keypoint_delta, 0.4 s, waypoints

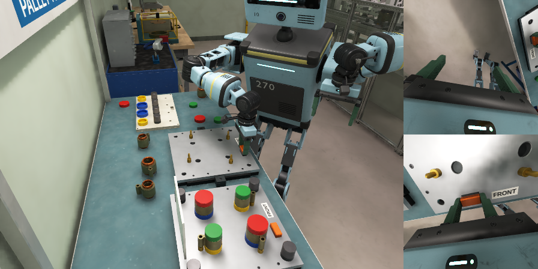R 168 652 891, 0 100 0, -20 0 98, 43. L 447 462 811, 0 100 0, -83 0 55, 110. Base. Camera 1589, 0 55 84, 100 0 0

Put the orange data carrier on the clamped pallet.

R499511500498500510502500490 L500500500 B500500500
